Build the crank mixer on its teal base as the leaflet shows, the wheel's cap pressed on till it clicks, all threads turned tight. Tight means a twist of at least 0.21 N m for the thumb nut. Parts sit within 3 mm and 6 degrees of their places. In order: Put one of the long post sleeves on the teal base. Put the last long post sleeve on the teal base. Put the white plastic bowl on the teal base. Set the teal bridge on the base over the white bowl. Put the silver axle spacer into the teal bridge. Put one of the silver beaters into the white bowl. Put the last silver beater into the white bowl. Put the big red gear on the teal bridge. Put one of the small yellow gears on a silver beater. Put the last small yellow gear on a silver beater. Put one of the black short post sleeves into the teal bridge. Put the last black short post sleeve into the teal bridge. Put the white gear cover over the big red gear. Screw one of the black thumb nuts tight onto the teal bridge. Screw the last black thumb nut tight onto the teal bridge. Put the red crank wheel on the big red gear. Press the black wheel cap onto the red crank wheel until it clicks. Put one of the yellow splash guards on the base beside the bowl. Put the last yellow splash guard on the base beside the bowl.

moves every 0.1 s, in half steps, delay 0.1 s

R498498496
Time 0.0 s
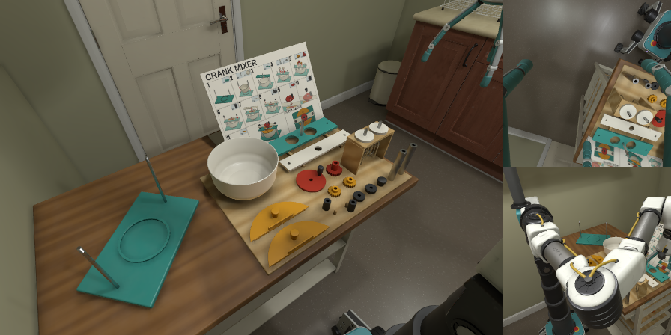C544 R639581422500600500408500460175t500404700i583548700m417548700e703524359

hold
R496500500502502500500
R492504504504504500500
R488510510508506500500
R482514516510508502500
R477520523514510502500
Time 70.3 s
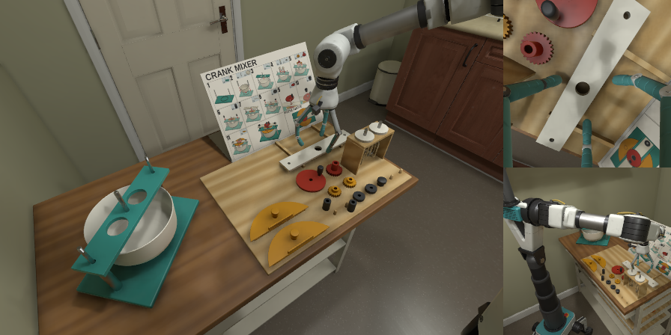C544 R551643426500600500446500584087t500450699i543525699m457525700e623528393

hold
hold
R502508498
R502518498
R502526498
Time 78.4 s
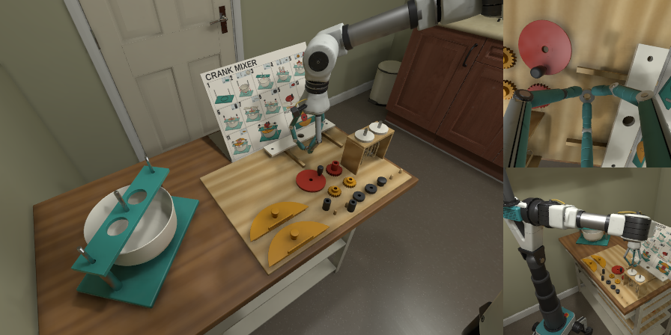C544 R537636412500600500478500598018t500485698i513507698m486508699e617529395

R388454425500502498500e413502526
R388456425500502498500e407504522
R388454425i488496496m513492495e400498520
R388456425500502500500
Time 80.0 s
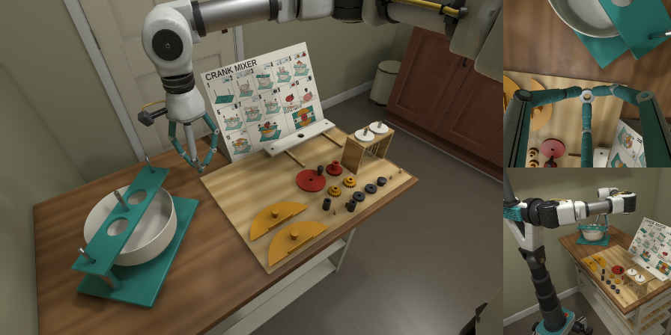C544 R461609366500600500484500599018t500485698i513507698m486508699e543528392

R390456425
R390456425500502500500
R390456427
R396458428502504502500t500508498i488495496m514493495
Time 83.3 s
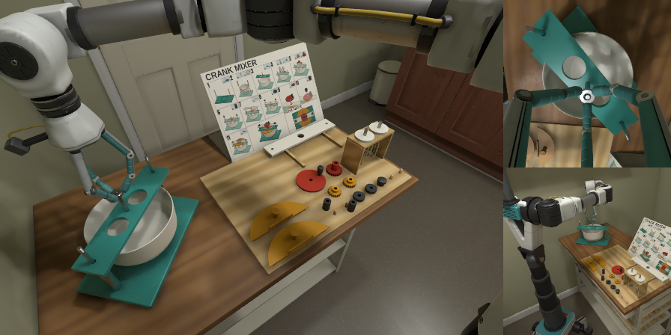C544 R426606344500600500486500599018t500485699i513507699m486508699e511528368

R502564498
R502552498t500506498i491496497m510494496
R502534498t500502500i497499499m504498499
Rt500499500i501500500m499500500
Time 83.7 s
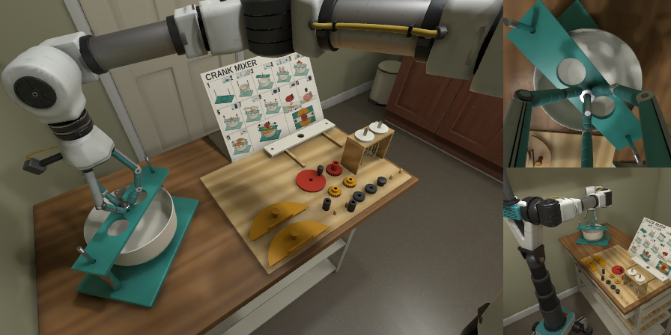C544 R426616344501600500486500599018t500485699i513507699m486508699e511532368

R502504496t500499500i501501500m499500500
Rt500498500i501501500m498501500
Rt500498500i502501500m498501500
Rt500494500i506503500m495503500
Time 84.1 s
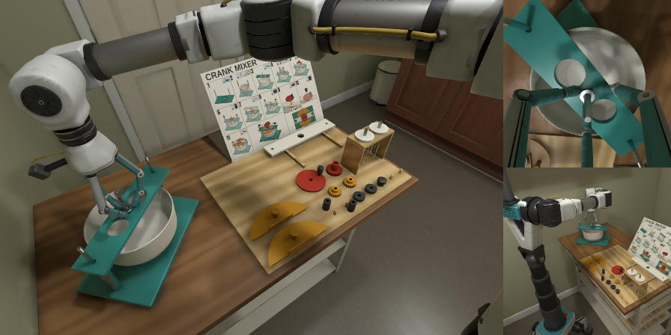C544 R426618344500600500486500599022t500483699i515508699m484509699e511533367

Rt500492500i508504500m493504500
Ri508505501m493504501
R500496498t500498501i506504501m494503501
R500476498i504503501m496502501
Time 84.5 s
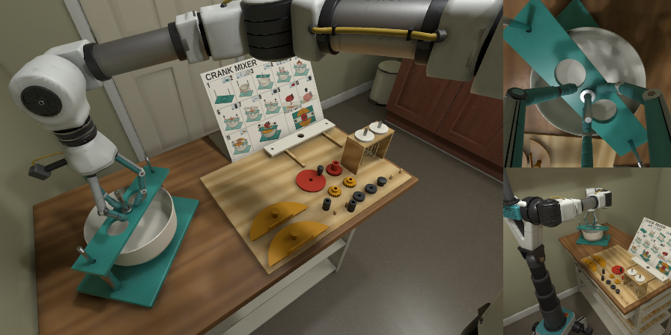C544 R426618344500600500486500599037t500475699i522512699m478513699e511533367

R500452498i503502501
R502414496i499500500m501499500
R504390496i497498500m503498500
R516394502500502500500
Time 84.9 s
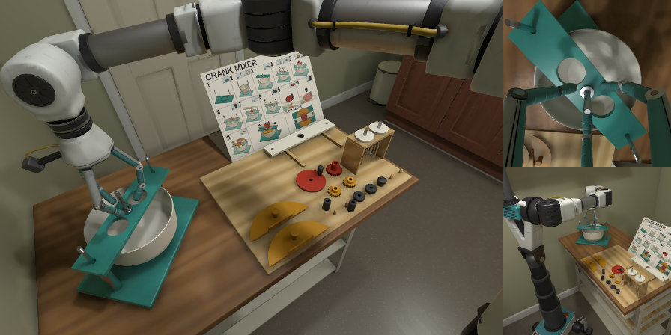C544 R426610344500600500486500599041t500476700i524514700m476514700e512528369

R532418509500504500500t500503500
R563454523500508500500t500506500i496497500m504498500
R591482536500512500500i496498500m504498500
R613500547500514500500t500504500i496498500m504498500
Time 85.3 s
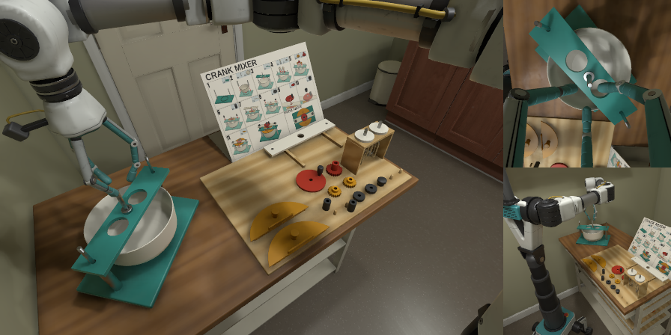C544 R430598345500600500488500599034t500478700i521512699m479512699e515523373

R625506551500516500500i496498500m504498500
R627508551498516498500t500505498i495497498m505497498
R629508549498518498500t500501500i499499500m501499500
R627508549500518498500i499500500m501500500e618498563
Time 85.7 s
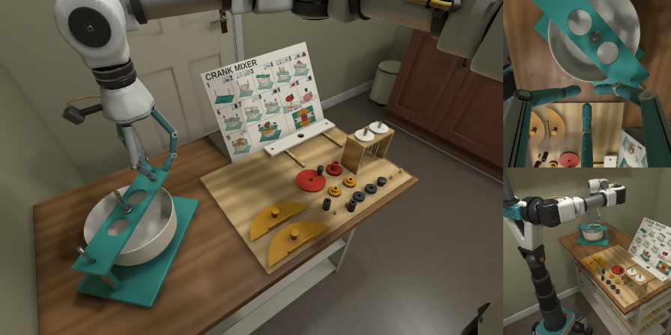C544 R450598354499600501497499600023t500483699i516509699m484509699e533524387

R627508549500518498500t500498501e621498557
R627508549500516498500e625500549
R629508551500516498500e629506541
R627508551500516498500e633506535
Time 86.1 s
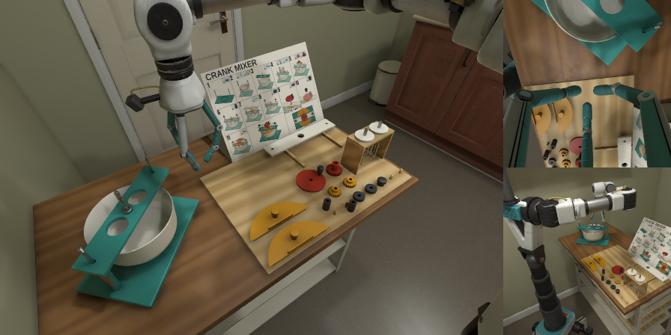C544 R474600363499600500508500600022t500483700i515509699m485509699e559524398

R627508551500516498500e635506525
R627508551500516498500e638504519
R629508551500518498500
R629508551500518498500
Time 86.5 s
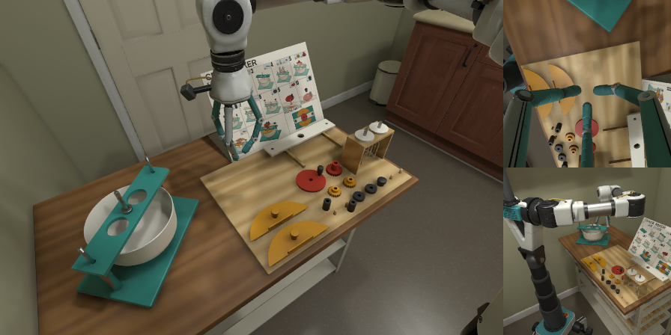C544 R495602372499600500517500599022t500483700i515509699m485509699e582524401

R627510549500518498500
R627510549500516498500
R627508549500516498500
R627508551500516498500
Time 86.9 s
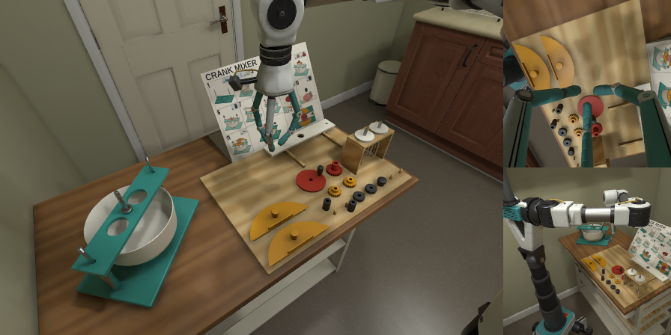C544 R514604380499600500526500597022t500483700i515509699m485509699e600525400

R627508551500516498500
R627508551500516498500
R627508551500518500500
R627508551500518500500e628502431
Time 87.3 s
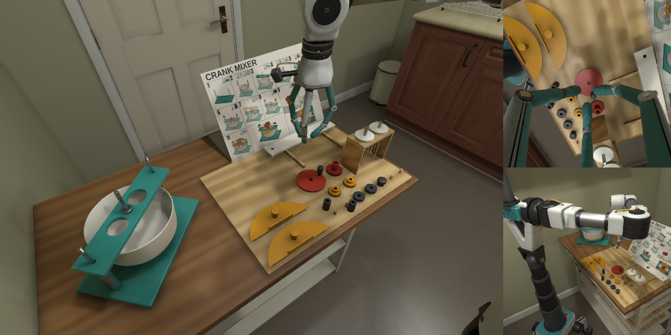C544 R538606389500600500536500593022t500483700i515509699m485509699e629525390

R629508551500518500500e620504425
R627508551500516498500e608504423
R627508551500516498500e598500422
R623508549500516498500e586498424
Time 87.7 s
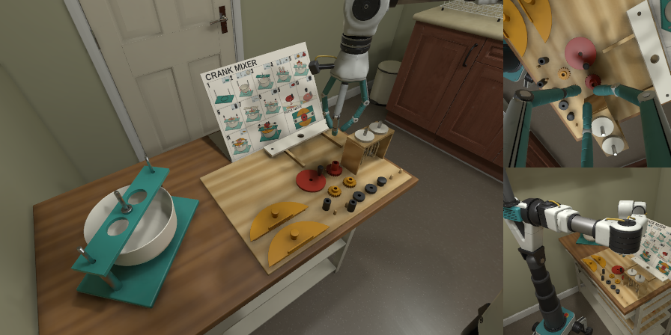C544 R557607397499600500544500590022t500483700i515509699m485509699e644526380

R615508545502516500500e574498428
R589514534502512500500e555500445
R559524521e531500467
R528522509e514502486
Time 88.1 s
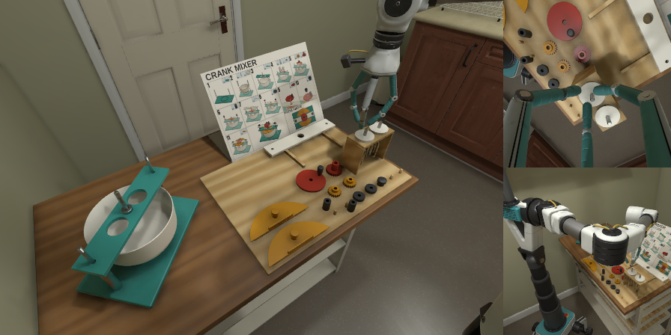C544 R577610405499600500552500585022t500483700i515509699m485509699e658526366

R510512504500502498500e504502496
hold
hold
hold
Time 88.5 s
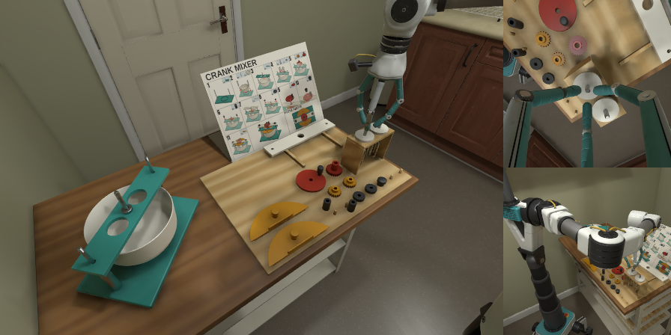C544 R580612406500600500553500585022t500483700i515509699m485509699e658526366

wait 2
R498498498
R496496500
hold
R496496498
hold
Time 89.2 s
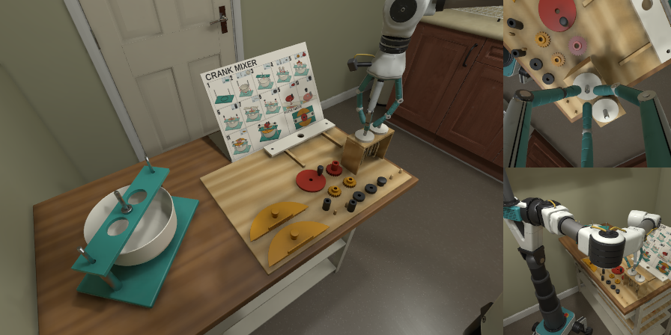C544 R580612407500600500553500585022t500483700i515509699m485509699e658526366

hold
hold
R498510498
R500522500
R500530500
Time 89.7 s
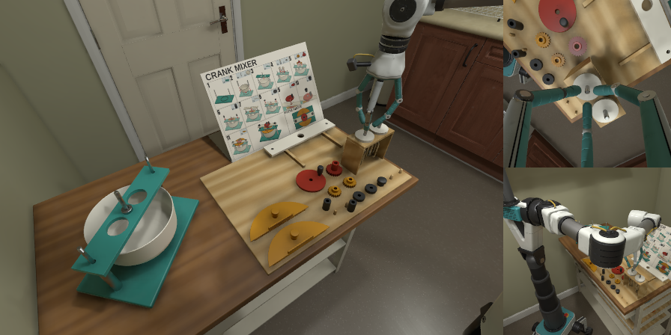C544 R579613406500600500553500585022t500483700i515509699m485509699e658526367

R500532500t500503500i499499501m501499501
R500524498t500505500i497498501m503498501
Rt500505500i496497500m504498500
Rt500505500i495497500m505497500
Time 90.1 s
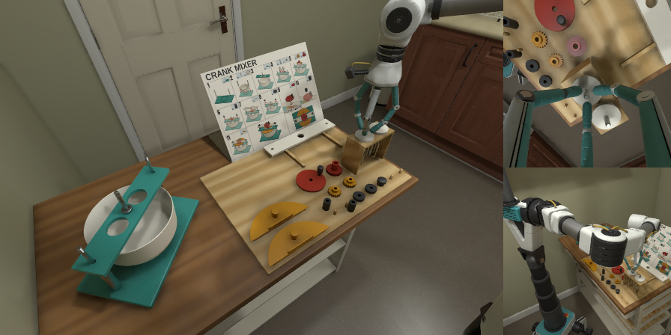C544 R579618407500600500553500585019t500486700i514508700m486508700e657525367

Rt500505500i495497500m505497500
Rt500505500i495497500m505497500
Rt500502500i495497500m505497500
Rt500503499i497498499m503498499
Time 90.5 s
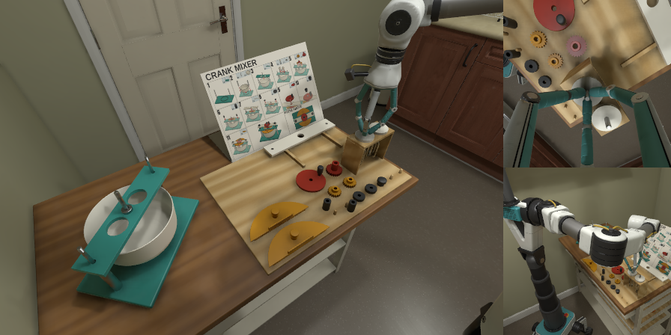C544 R579618407500600500553500585007t500491700i509505700m491505700e657525367

Rt500507497i492495496m508495496
Rt500512495i486492493m514492493
Rt500514494i483490492m516491492
R498498498t500513495
hold
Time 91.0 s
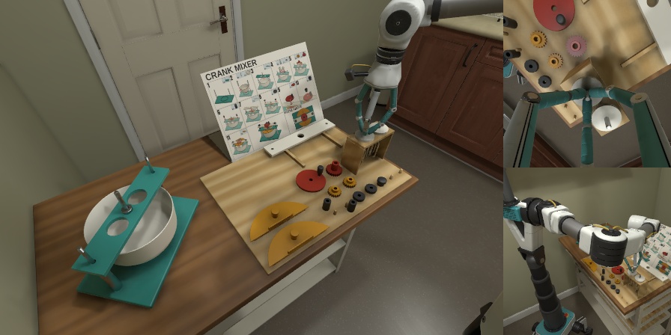C544 R579618407500600500553500585004t500493699i507505700m493504699e657525367

R498484498i484490493
R500458498e506504494
R500422496e510504490
R500388496e512502490
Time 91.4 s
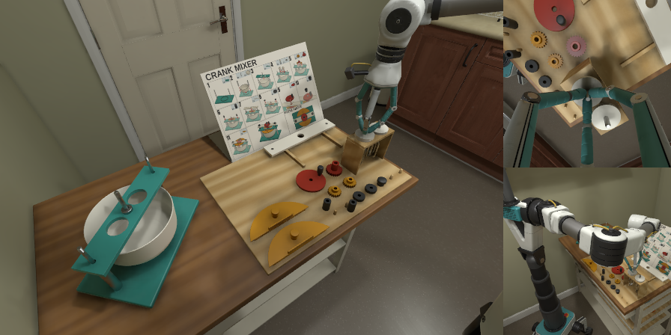C544 R579615407500600500553500585004t500493699i507505700m493504699e658526366

R498364496e508498494
R498354496e502496500
R486364490
R464384483500502500500
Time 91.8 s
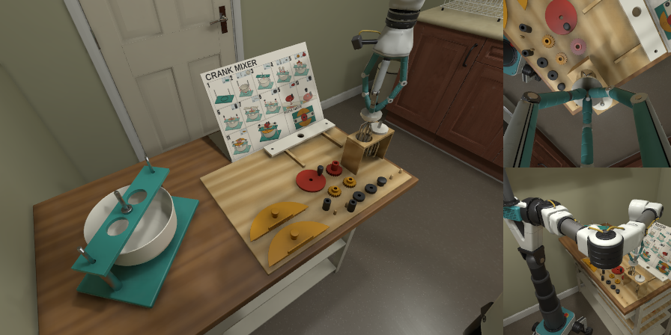C544 R579597407500600500553500585004t500493699i507505700m493504699e659525365

R431414474500504498500
R399446462500506498500
R377470453500508498500e414498580
R365482449500510500500
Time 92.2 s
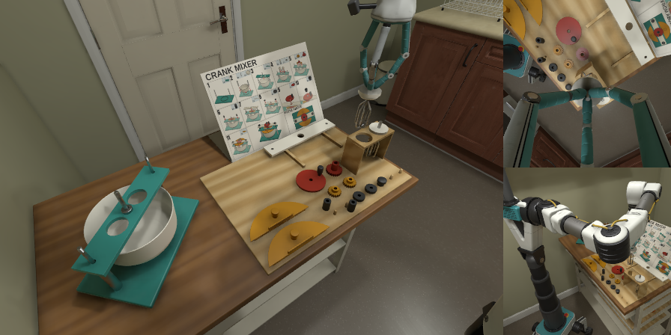C544 R568580403500600501555500583004t500493699i507505700m493504699e648523376

R363484447500510500500
R361484447500510502500
R363486445498508500500
R363486445498508500500
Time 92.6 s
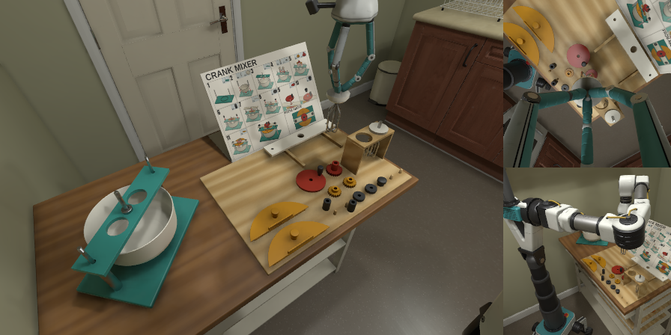C544 R548578396500600501559499580004t500493699i507505700m493504699e634523387

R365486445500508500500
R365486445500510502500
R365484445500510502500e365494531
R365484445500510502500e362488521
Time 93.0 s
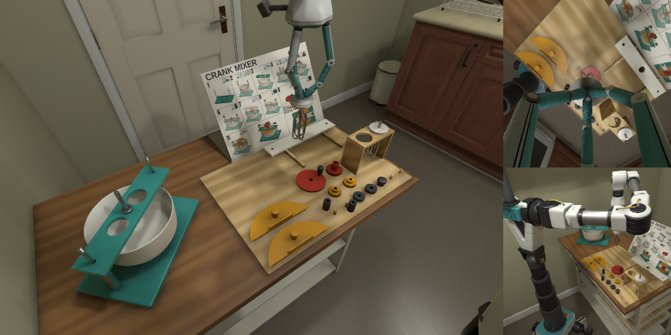C544 R522576387501600500564500577004t500493699i507505700m493504699e603523399

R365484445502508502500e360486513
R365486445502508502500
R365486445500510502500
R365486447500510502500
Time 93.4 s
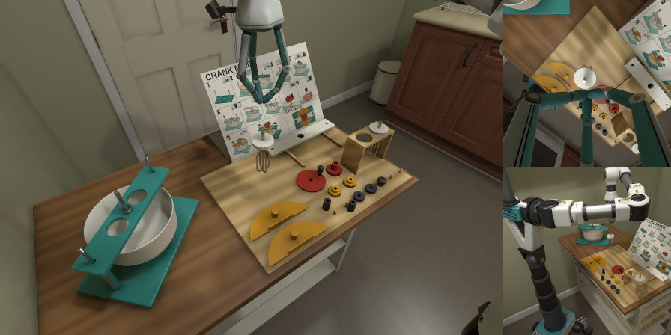C544 R502574380501600500567500574000t500495698i504503699m495502698e584521401

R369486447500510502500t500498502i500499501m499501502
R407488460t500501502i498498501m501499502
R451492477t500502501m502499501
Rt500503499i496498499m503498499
